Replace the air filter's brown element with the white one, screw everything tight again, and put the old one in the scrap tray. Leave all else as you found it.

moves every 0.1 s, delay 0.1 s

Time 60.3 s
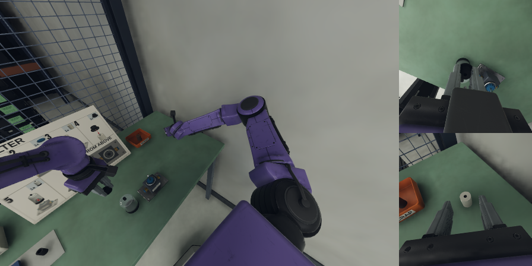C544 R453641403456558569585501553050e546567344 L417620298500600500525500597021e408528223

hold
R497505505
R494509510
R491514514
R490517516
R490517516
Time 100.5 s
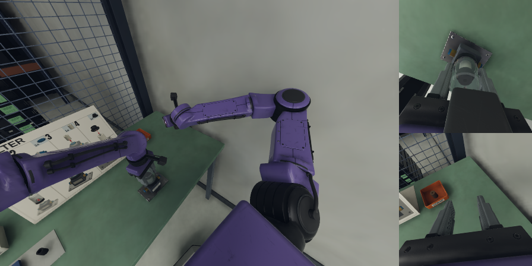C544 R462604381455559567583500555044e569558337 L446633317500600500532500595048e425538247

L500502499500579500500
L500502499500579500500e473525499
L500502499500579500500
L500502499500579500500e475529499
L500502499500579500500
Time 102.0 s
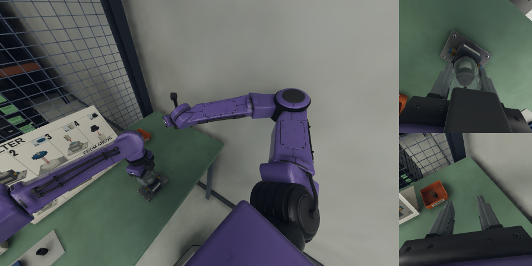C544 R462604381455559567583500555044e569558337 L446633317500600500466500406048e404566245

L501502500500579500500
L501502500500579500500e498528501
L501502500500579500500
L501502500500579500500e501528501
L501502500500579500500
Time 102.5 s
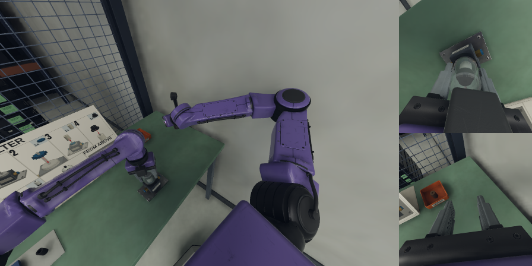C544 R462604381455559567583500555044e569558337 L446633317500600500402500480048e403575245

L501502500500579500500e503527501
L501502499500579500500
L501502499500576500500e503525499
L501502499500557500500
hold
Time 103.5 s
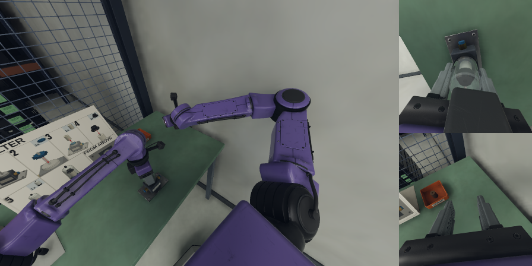C544 R462604381455559567583500555044e569558337 L446633317500600500447500585048e404587246

L500500500500500500500
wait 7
L500500500500499500514
L501501500500491500500
L501502500500480500500
L500502500500461500500e498490500
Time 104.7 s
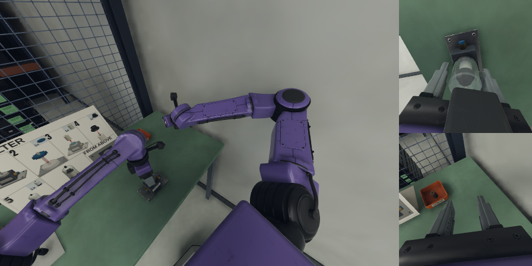C544 R462604381455559567583500555044e569558337 L446633317500600500447500585062e404587245

L500501500500443500500
L499500499500430500500e497480500
L500499500501424500500
L500499500501422500500e498478500
L500499500500421500500
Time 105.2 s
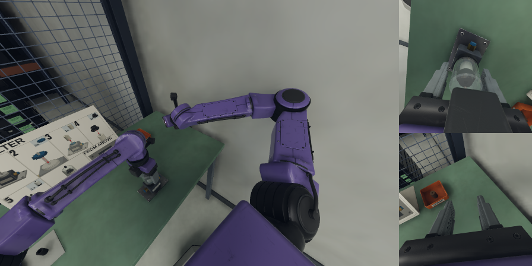C544 R462604381455559567583500555044e569558337 L446634317500600500405500531062e403581245

L500499499500421500500e501477501
L500499499500421500500
L500499499500421500500e502477500
L500499500500421500500
L499499500500421500500e505476501
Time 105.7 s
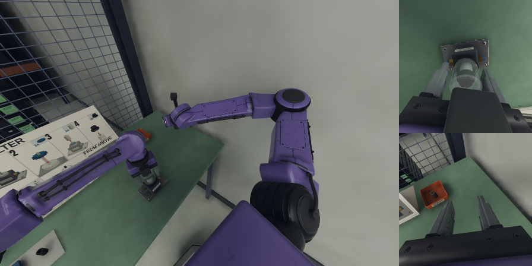C544 R462604381455559567583500555044e569558337 L447634317500600500425500434062e403571245

L499499500500420500500
L499500500500420500500e507475500
L499500499500420500500
L500500499500421500500e510474500
L500499500500421500500
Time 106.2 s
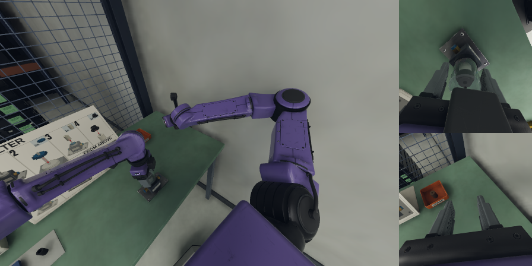C544 R462604381455559567583500555044e569558337 L446633317500600500519500402062e406562246

L500499500500421500500e513475501
L499499500500424500500
L499499500500439500500
L499499500500458500475
L500500500500476500500
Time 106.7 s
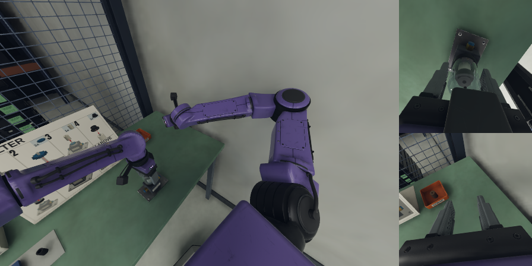C544 R462604381455559567583500555044e569558337 L446633317500600500593500462062e411552246

L501500500500491500500
L501500500500516500500e494508499
L501500500500542500500
L501500500500562499500
L501500500500572499500e485526499
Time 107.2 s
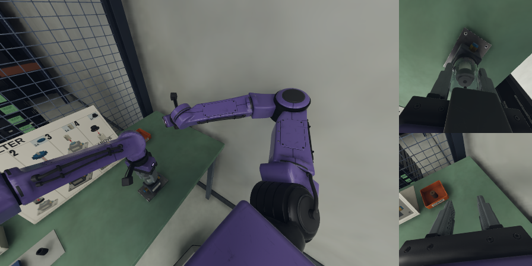C544 R462604381455559567583500555044e569558337 L446633317499600500597500474048e411551246

L501500500500575500500
L501500500500576500500e486529499
L501500500500577500500
L501500500500577500500e490529500
L501500500500578500500
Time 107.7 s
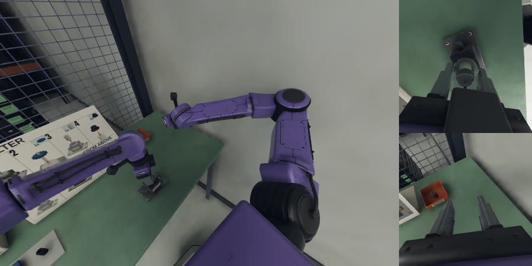C544 R462604381455559567583500555044e569558337 L446633317499600500529500404048e406561246

L501500500499577500500e494528500
L501500500499577500500
L501500499499577500500e496528500
L501500499499577500500
L501500499499578500500
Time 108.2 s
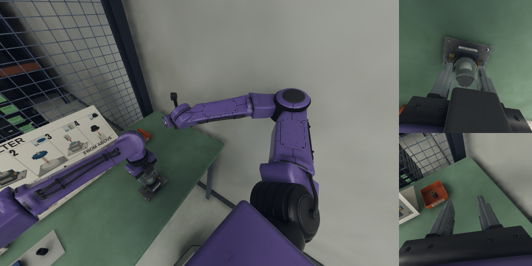C544 R462604381455559567583500555044e569557337 L446633317500600500443500418048e404570245

L501500499499577500500e500524500
L501500499500577500500
L501500500500577500500e502525501
L501500500500577500500e503525501
L501499500500578500500
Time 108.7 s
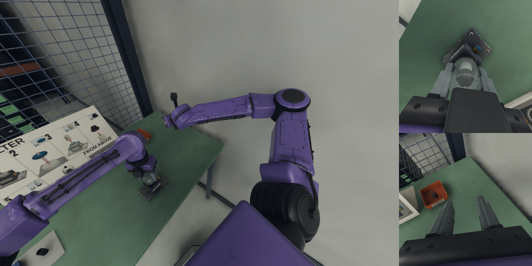C544 R462605380455559567583500555044e569558337 L446634317500600500400500503048e403579245

L501499500500574500500e504523500
L501499500500555500500
L501499500500533500500
hold
hold
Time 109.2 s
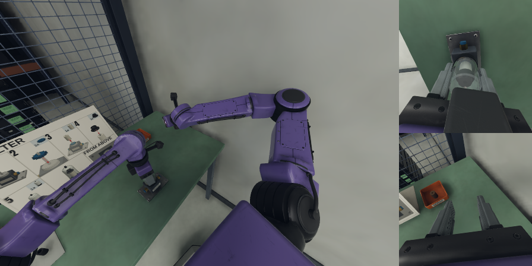C544 R462604381455559567583500555044e569558337 L446634317500600500440500580048e404587245

hold
hold
L501499500500492500514
L501499500500480500500
L500499500500461501500e498489500
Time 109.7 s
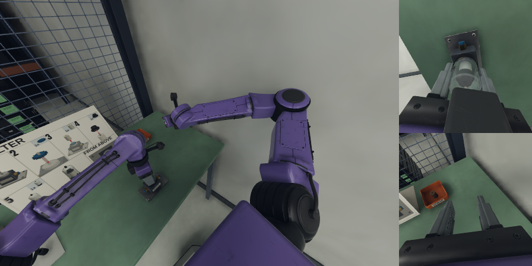C544 R462605381455559567583500555044e569558337 L446634317500600500447500585048e404587245

L500500499500443500500
L499500499500430500500e497482500
L499500499500424500500
L499500500500422500500e499477501
L500500500500421500500
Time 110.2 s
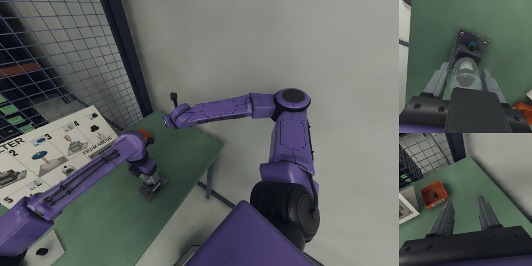C544 R462604381455559567583500555044e569557337 L446633317500600500405500531062e403581245

L500500500500421500500e501477501
L500500500500421500500
L500500500500421500500e503477501
L500500500500421500500
L500499500500420500500e505476501
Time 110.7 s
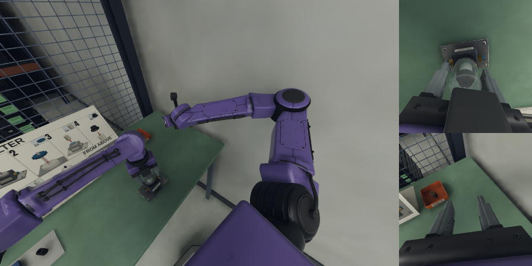C544 R462604381455559567583500555044e569557337 L446634317500600500424500434062e403572245

L500499499500420500500
L499499499500420500500e506476500
L499500499500421500500
L499500500500421500500
L500500500500421500500e512474501
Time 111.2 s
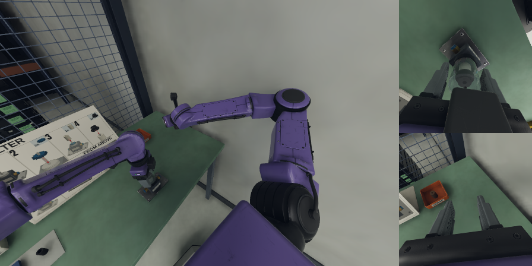C544 R462604381455559567583500555044e569558337 L446634317500600500519500402062e405562245

L500499500500421500500
L500499500500424500500e514476501
L500499500500439500500
L499500500500458500475
L499500500500476500500
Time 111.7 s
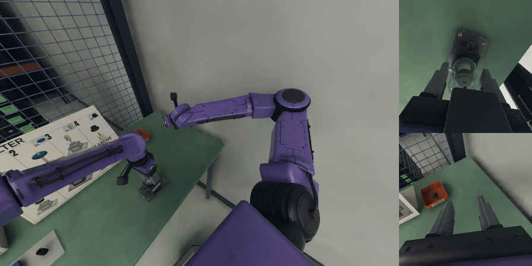C544 R462604381455559567583500555044e569557337 L446633317499600500593500462062e410552246

L500500500500491499500
L501500500500517499500
L501500500500542499500e489516499
L501500500500563499500
L501500500500573499500e484528499
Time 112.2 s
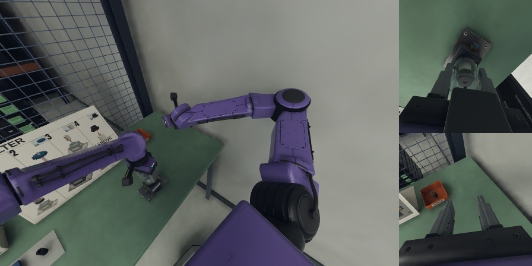C544 R462604381455559567583500555044e569558337 L446634317499600500595501467048e411551246

L501500500500576499500
L501500500500577499500e487528499
L501500500500578500500e489530500
L501500500499578500500
L501500499499579500500
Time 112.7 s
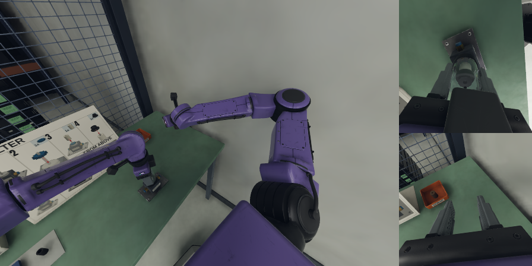C544 R462604381455559567583500555044e569558337 L446634317499600500537501407048e406561246

L501500499499579500500e494528500
L501500499499579500500
L501500499499578500500
L501500499499578500500e498525500
L501500499499577500500
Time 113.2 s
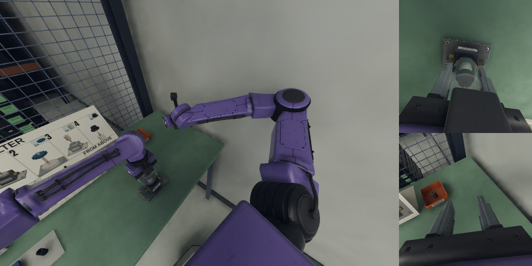C544 R462604380455559567583500555044e569557337 L446634317500600501432500426048e403571245

L501500500499570500500e501524501
L501500500500559500500
L501500500500540500500
hold
hold
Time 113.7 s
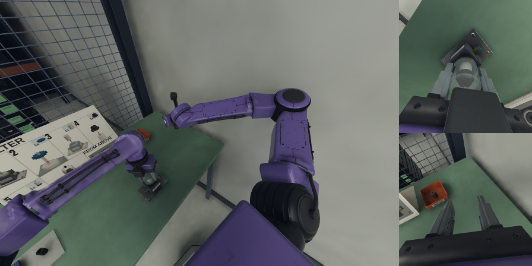C544 R462604381455559567583500555044e569557337 L446634317500600500400500502048e403579245

hold
hold
hold
L501499500500513500500
L501499500500521500500e500508499
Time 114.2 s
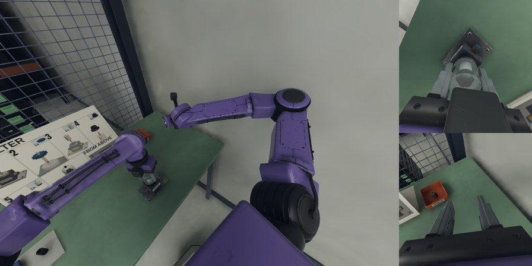C544 R462604381455559567583500555044e569557337 L446634317500600500401500510048e403579245

L501499500500522500500
hold
L501500500500508500500
hold
hold
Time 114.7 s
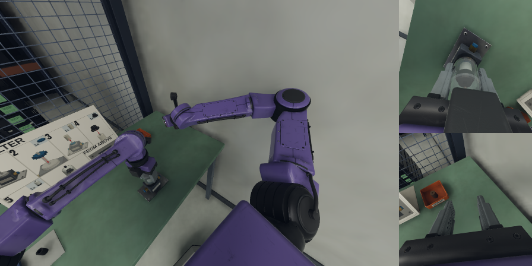C544 R462604381455559567583500555044e569557337 L446634317500600500404500526047e403581245

hold
L501500500500504500523
hold
hold
hold
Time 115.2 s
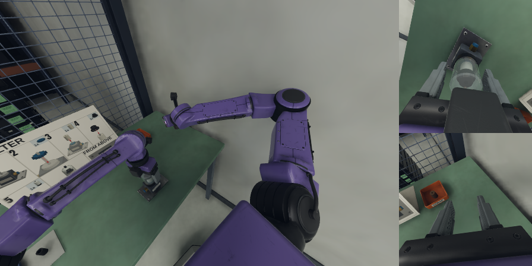C544 R462604381455559567583500555044e569557337 L446634317500600500404500529070e403581245

L499493499
L499482499
L500466499
L500451500e501473501
L501444494504500500500
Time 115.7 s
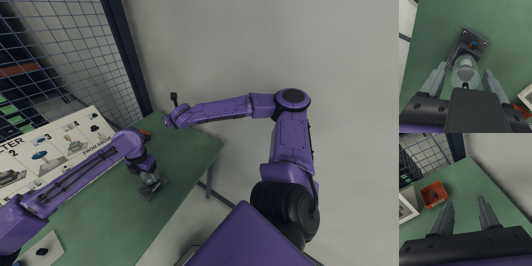C544 R462604381455559567583500555044e569557337 L446628317500600500405500530070e403579245

L501444484510500500500
L501454470519500501500
L500465457528500501500e455497447
L500475448533500501500e452511437
L501481445536500501500
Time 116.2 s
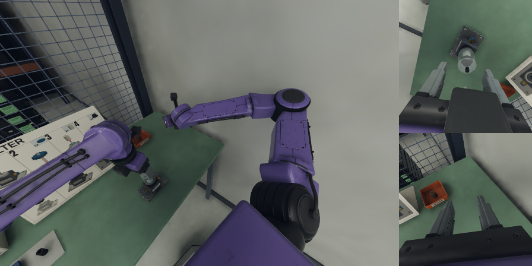C544 R462605380455559567583500555044e569557337 L446610309499598520405493529070e395570237

L502485449532500501500
L503488459527500500500
L503491471518501500500
hold
hold
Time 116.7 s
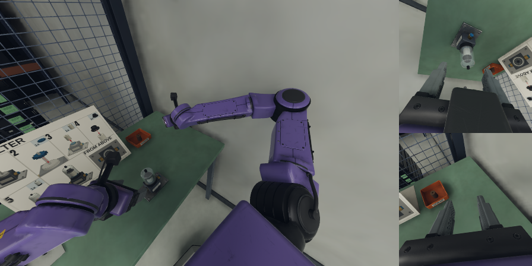C544 R462604381455559567583500556044e569558337 L447605293498584555405481525070e382576215

L500500497501500500500
hold
hold
hold
L500500500
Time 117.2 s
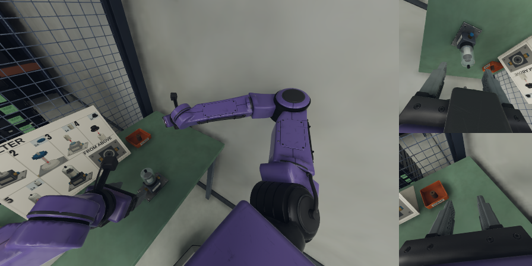C544 R462604381455559567583500555044e569558337 L447604291498583556405481525070e381576213

hold
hold
hold
hold
hold
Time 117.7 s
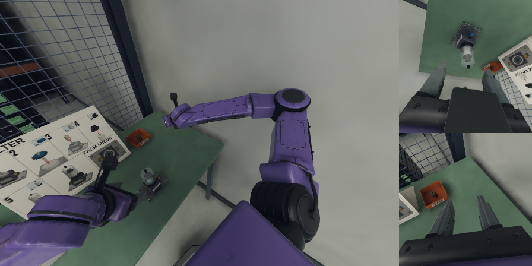C544 R462604381455559567583500555044e569558337 L447604291498583556405481525070e382576213

done
